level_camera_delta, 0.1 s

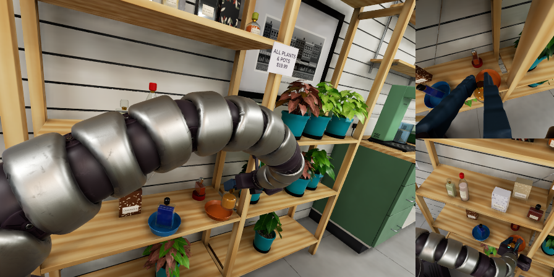R 177 433 765, -30 63 72, 93 0 38, 23. Camera 1200, 5 30 95, 99 -15 0

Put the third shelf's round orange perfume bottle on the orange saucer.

R507532524500506499477
